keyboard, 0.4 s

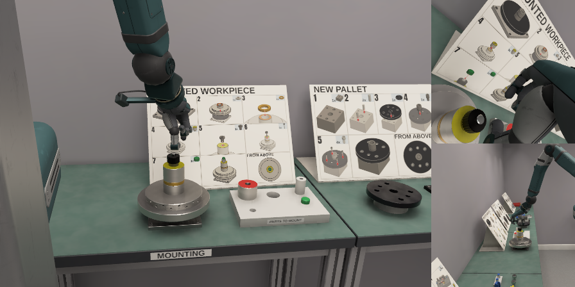R -72 307 811, 17 99 -1, 19 -3 98, 24, tips 16 20 106, 16 73 107, 6 43 74. Camera 483, 1 35 94, 100 -3 0

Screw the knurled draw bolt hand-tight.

> a9 f7 s14 k1 q9 l7 x3 thumb 1 1 -1 index 0 -2 0
